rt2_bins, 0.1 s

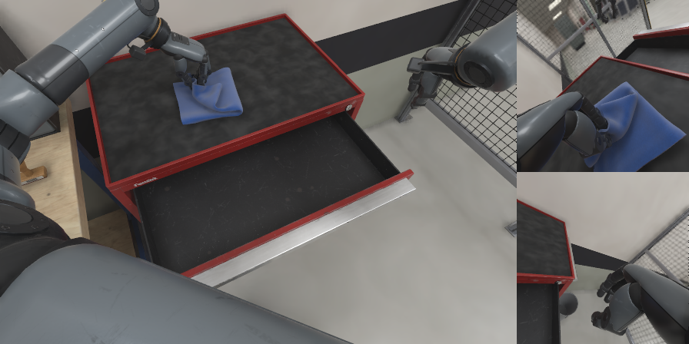R 631 -136 1092, 13 1 -99, 99 6 14, 26, tips 17 25 123, 25 68 125, 6 68 125, -14 68 121. L 600 368 1000, -1 0 -100, -59 81 1, 1, tips 16 -33 124, 24 -51 125, 6 -51 124, -13 -47 121. Camera 115 23 1473, 50 18 -84, 34 -94 0

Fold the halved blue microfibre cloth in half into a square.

0 128 128 128 128 128 128 185 128 128 128 128 128 128 128 128 128 128 128 128 128 128 128 128 128 128 250 127 139 130 129 116 130 128 118 130 126 117 129
